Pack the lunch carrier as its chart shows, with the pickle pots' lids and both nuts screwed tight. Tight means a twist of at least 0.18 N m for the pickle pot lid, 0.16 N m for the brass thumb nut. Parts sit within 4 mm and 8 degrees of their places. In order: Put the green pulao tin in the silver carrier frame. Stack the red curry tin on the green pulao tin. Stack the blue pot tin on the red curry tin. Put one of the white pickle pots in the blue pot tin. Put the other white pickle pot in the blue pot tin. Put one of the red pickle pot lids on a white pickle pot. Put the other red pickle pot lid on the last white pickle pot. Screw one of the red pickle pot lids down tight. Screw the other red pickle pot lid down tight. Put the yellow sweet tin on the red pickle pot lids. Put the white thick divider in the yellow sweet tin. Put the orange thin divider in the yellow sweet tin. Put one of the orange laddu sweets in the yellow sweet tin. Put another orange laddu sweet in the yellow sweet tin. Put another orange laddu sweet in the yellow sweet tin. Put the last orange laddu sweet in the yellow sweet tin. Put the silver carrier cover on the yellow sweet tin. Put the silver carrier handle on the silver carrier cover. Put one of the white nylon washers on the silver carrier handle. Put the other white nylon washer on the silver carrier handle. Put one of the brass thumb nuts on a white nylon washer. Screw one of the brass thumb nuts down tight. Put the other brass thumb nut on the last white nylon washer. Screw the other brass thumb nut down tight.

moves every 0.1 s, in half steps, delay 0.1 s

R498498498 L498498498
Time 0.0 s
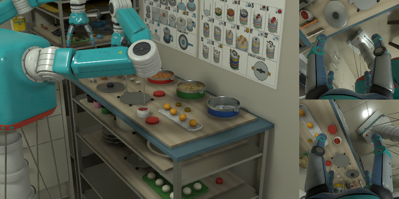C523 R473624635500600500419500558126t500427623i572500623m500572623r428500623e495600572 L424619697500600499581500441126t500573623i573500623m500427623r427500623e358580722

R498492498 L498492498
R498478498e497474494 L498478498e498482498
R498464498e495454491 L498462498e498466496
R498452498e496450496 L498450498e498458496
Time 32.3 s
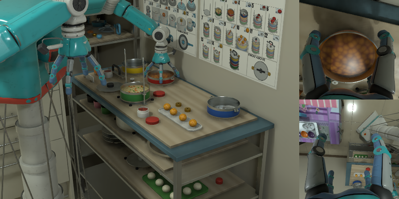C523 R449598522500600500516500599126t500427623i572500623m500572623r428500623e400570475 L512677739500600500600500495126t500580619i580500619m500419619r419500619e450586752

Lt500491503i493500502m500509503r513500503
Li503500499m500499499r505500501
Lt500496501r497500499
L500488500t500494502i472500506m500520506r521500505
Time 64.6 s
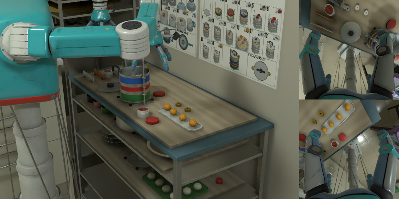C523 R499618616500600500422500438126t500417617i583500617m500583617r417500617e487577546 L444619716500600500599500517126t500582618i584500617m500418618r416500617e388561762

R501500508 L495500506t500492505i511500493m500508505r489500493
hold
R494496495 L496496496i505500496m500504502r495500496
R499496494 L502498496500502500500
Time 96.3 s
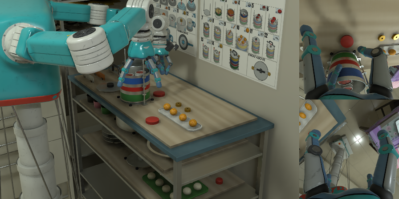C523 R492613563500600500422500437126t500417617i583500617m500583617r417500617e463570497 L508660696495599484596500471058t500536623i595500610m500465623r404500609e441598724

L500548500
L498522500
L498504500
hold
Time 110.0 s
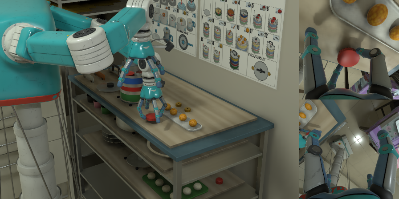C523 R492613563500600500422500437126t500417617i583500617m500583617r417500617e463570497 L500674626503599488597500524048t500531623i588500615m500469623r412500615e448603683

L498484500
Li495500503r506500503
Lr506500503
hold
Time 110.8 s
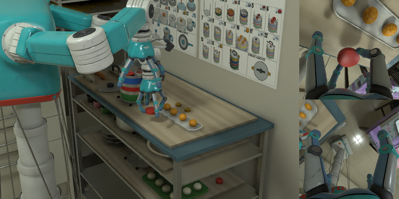C523 R492613563500600500422500437126t500417617i583500617m500583617r417500617e463570497 L499666626503599489597500522048t500531623i580500620m500469623r422500620e450599686

L494402526503514506500
L493398528503516508500
L494396526503516508500
L494394526503516508500
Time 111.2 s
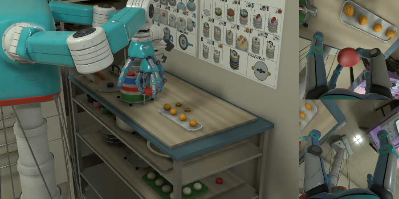C523 R492613563500600500422500437126t500417617i583500617m500583617r417500617e463570497 L498645632497600491599504512048t500531623i579500621m500469623r424500622e452587691

L491400533501520506500
L490412545501528506500
L486432565500538504500
L482460583498546502500
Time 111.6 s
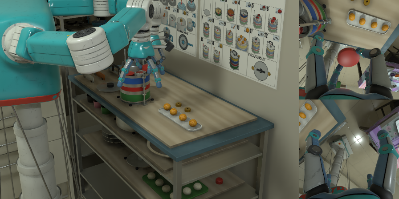C523 R492613563500600500422500437126t500417617i583500617m500583617r417500617e463570496 L497625641491599493599509493048t500531623i579500621m500469623r424500622e451577699

L479484596496554500500
L478496602494558497500e474514590
L478500602494558497500
L478498602494558497500
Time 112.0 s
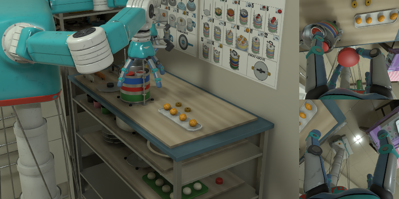C523 R492613563500600500422500437126t500417617i583500617m500583617r417500617e463570497 L493623662490599494588506454048t500531623i579500621m500469623r424500622e446578719

L479498598494556497500
L481500593494554497500
L485504575496544498500
L489510553498530498500
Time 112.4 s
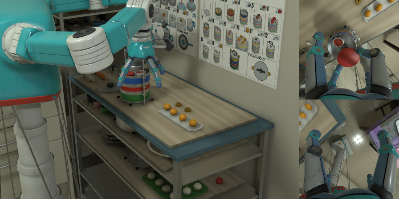C523 R492613563500600500422500437126t500417617i583500617m500583617r417500617e463570497 L489623684490599493562501422048t500531623i579500621m500469623r424500622e437580733

L493526529500518500500
L495548512
L498556502
L498550498
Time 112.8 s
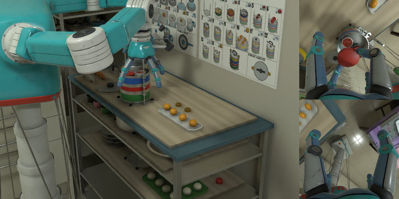C523 R492613563500600500422500437126t500417617i583500617m500583617r417500617e463570497 L488632689489599494553501415048t500531623i579500621m500469623r424500622e435585736

L498532500
L498512500
hold
hold
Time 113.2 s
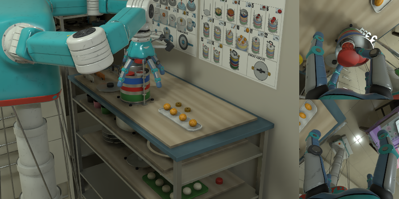C523 R492613563500600500422500437126t500417617i583500617m500583617r417500617e463570497 L488638689489599494553501415048t500531623i579500621m500469623r424500622e435587736

hold
hold
L498514498498500498500
L498534498
L496542498
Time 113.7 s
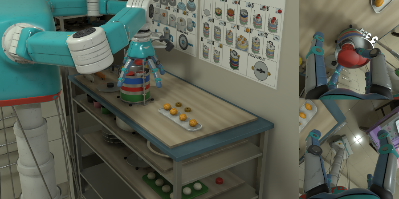C523 R492613563500600500422500437126t500417617i583500617m500583617r417500617e463570497 L488642689490599493553500415048t500531623i579500621m500469623r424500622e435589736

L498542498500502500500
L498532498
L498518498
L498506500
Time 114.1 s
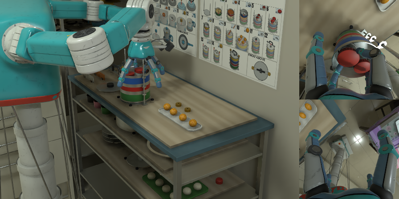C523 R492613563500600500422500437126t500417617i583500617m500583617r417500617e463570497 L488650689490599493552500415048t500531623i579500621m500469623r424500622e434593735

hold
hold
hold
Lt500493498i499500500m500510497
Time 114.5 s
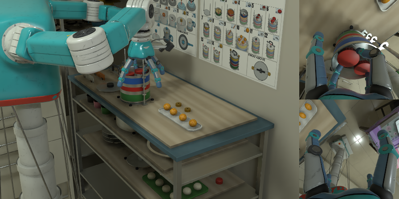C523 R492613563500600500422500437126t500417617i583500617m500583617r417500617e463570497 L488650689490599493552500415048t500531623i578500621m500469623r424500622e434593735

Lt500497499m500505499
L498494500t500501500i501500500m500499500
Lt500502500i501500500m500498500
L498492500t500503500m500497500
L498492500
L498482500t500502500i501500499r499500499
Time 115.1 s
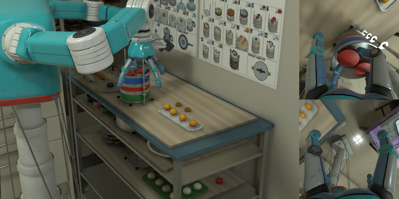C523 R492613563500600500422500437126t500417617i583500617m500583617r417500617e463570497 L488649689490599494552500415054t500533623i579500621m500466623r424500622e434593735

L498470500502500496500i508500495r490500495
L498468498505500490500t500501500i512500492m500499500r487500492
L498470498507500489500i513500491r486500492
L498476500507500489500t500501500i510500493r489500493
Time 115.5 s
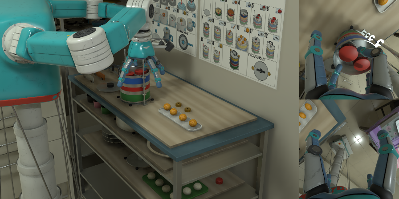C523 R492613563500600500422500437126t500417617i583500617m500583617r417500617e463570497 L488644689495600496552499415056t500535623i587500616m500465623r415500617e434589737

L498480500505500490500i507500494r491500493
L498486498503500494500
Li503500498
Lr497500497
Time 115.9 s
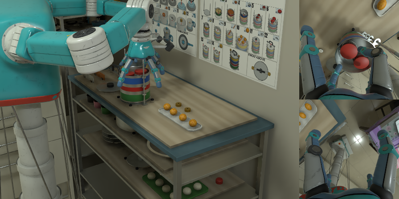C523 R492613563500600500422500437126t500417617i583500617m500583617r417500617e463570497 L488641689500600499553499415057t500535623i594500610m500465623r407500611e433588738

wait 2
Lt500506502i497500503m500494502r500500499
Lt500518504i489500508m500482503r507500505
Lt500528502i482500512m500470502r515500509
Lt500530499i479500512m500468499r517500509
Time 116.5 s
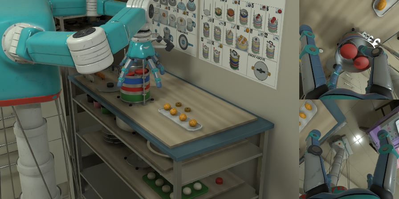C523 R492613563500600500422500437126t500417617i583500617m500583617r417500617e463570497 L488641689500600499553499415077t500546626i591500613m500455625r412500616e433588738

Li485500508m500477497r512500505
Lt500512497
Lr501500499
hold
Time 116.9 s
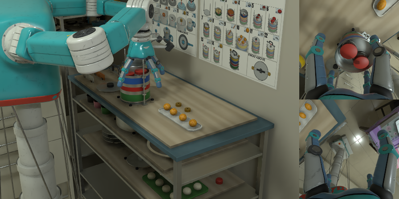C523 R492613563500600500422500437126t500417617i583500617m500583617r417500617e463570497 L488641689500600499553499415126t500571624i574500623m500428624r429500624e433588738

Lt500496500i495500501m500503500r503500500
L498496500500494500500t500487500i487500500m500512500r512500500
L498494500500488500500
L498494500500484500500t500490499i490500499m500510499r510500499
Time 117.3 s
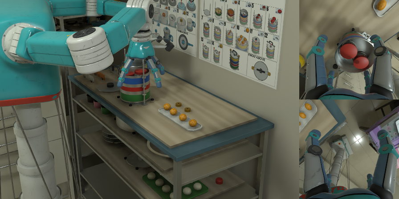C523 R492613563500600500422500437126t500417617i583500617m500583617r417500617e463570497 L488641689500600499555499417117t500565624i565500624m500435624r435500624e433588738

L498496500500480500500t500494499i490500499m500510499r510500499
L498498500500476500500t500495500i488500500m500511500r511500500
L498498500500472500500t500495500i488500500m500512500r512500500
L498498500500472500500t500495500i487500500m500512500r512500500
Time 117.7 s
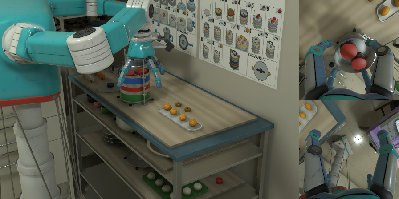C523 R492613563500600500422500437126t500417617i583500617m500583617r417500617e463570497 L488641689500600499568499427095t500556623i552500623m500447623r447500623e433588738

L498498500500468500500t500493500i488500500m500512500r512500500
L500496500500444498500t500492500i488500500m500512500r512500500
L500496500500418498500t500491500i488500500m500512500r512500500
L498496500500406500500t500491500i488500500m500512500r512500500
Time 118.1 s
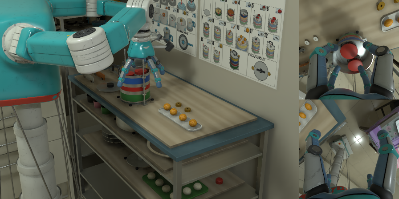C523 R492613563500600500422500437126t500417617i583500617m500583617r417500617e463570497 L488641689501600499590499456074t500548623i539500623m500460623r461500623e433589738

L498496500500402500500t500490500i488500500m500512500r512500500
L498496500500402500500t500488500i488500500m500512500r512500500
L498496500500404500500t500488500i490500500m500511500r511500500
L498496500500404500500t500488500i495500500m500506500r506500500
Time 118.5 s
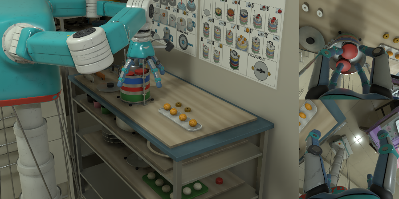C523 R492613563500600500422500437126t500417617i583500617m500583617r417500617e463570497 L488641689501600500596500528049t500536623i526500623m500474623r474500623e433590737

L498496498500404500500t500488500i496500500m500505500r504500500
L498496498500404500500t500497499i493500498m500507498r507500498
L498496500498402500500t500487494i477500489m500522489r522500489
L498498502498402500500t500497499i498500499m500502499r502500499
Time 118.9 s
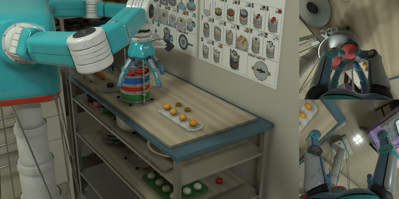C523 R492613563500600500422500437126t500417617i583500617m500583617r417500617e463570497 L488641689500600500553500585030t500525623i519500623m500481623r481500623e433592737

L498498502500402500500t500488496i488500494m500513493r513500493
L498496498500402500500t500504503i512500505m500489505r489500505
L498496498500410500500t500500501i501500501m500499501r499500501
L498496500500444500500t500504503i511500505m500489505r489500505
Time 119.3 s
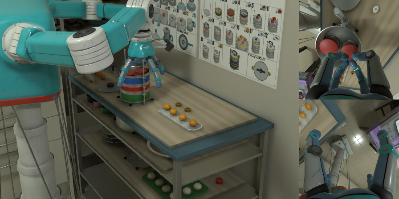C523 R492613563500600500422500437126t500417617i583500617m500583617r417500617e463570497 L488641689500600499482501598016t500518621i512500620m500489620r489500620e433593737

hold
Lt500501501
hold
Li501500500
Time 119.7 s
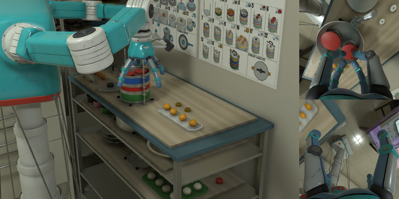C523 R492613563500600500422500437126t500417617i583500617m500583617r417500617e463570497 L488641689500600499466501594026t500520623i520500623m500480623r480500623e433593737

hold
hold
L500508500500488500500
L502522500500478500500
L502524500500478500500
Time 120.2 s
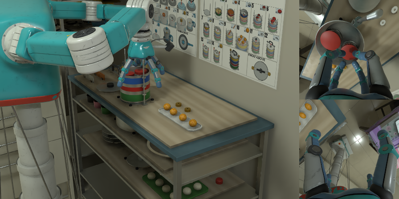C523 R492613563500600500422500437126t500417617i583500617m500583617r417500617e463570497 L488644689500600500458500591027t500520623i520500623m500480623r480500623e433595737

L500520500500484500500
L498518500500490500500
L498516500500504498500
L498512500502546500500
